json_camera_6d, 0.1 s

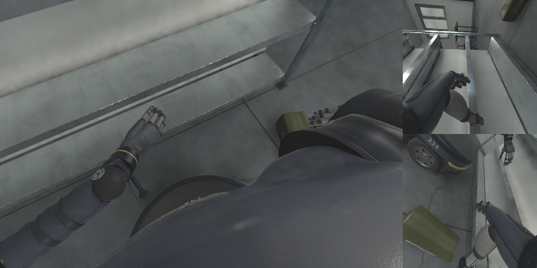R 483 -37 743, -4 7 100, -99 11 -5, 96, tips 15 -33 110, 21 126 110, 4 126 112, -13 127 108, -29 120 90. L -169 -22 614, -30 -41 86, -81 58 -1, 88, tips 15 4 125, 21 -98 125, 4 -98 125, -12 -99 122, -28 -98 106. Head -28 66. Camera 984, 0 -41 -91
{"right": {"position": [0.483, -0.037, 0.743], "rotation": [0.114, 0.991, -0.064, -0.993, 0.111, -0.045], "gripper": 0.096, "thumb": [0.015, -0.033, 0.110], "index": [0.021, 0.126, 0.110], "middle": [0.004, 0.126, 0.112], "ring": [-0.013, 0.127, 0.108], "little": [-0.029, 0.120, 0.090]}, "left": {"position": [-0.169, -0.022, 0.614], "rotation": [0.495, 0.701, 0.513, -0.815, 0.580, -0.007], "gripper": 0.088, "thumb": [0.015, 0.004, 0.125], "index": [0.021, -0.098, 0.125], "middle": [0.004, -0.098, 0.125], "ring": [-0.012, -0.099, 0.122], "little": [-0.028, -0.098, 0.106]}, "head": [-0.490, 1.151]}

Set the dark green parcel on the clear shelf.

{"right": {"position": [0.484, -0.029, 0.761], "rotation": [0.113, 0.992, -0.063, -0.993, 0.111, -0.045], "gripper": 0.096, "thumb": [0.015, -0.033, 0.110], "index": [0.021, 0.125, 0.111], "middle": [0.004, 0.126, 0.112], "ring": [-0.012, 0.127, 0.108], "little": [-0.029, 0.122, 0.087]}, "left": {"position": [-0.169, -0.014, 0.632], "rotation": [0.495, 0.701, 0.513, -0.815, 0.580, -0.007], "gripper": 0.088, "thumb": [0.015, 0.004, 0.124], "index": [0.021, -0.099, 0.125], "middle": [0.004, -0.098, 0.125], "ring": [-0.012, -0.100, 0.122], "little": [-0.028, -0.099, 0.105]}, "head": [-0.490, 1.151]}
